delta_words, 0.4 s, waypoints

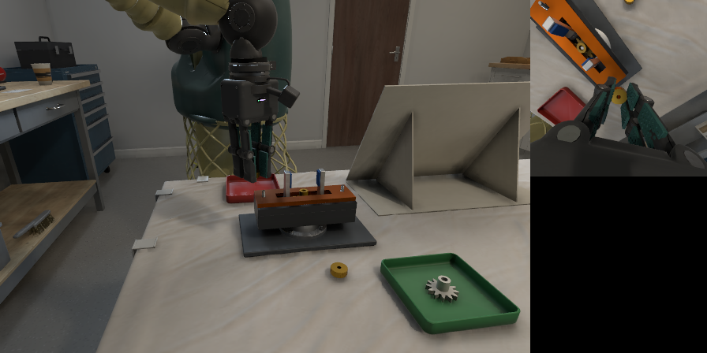R -25 191 522, 0 100 0, -75 0 -66, 21. Base. Camera 334, 0 37 93, 100 1 0

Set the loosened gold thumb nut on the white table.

R left 52 down 9 near 19 cw 25 close 10 B500500500
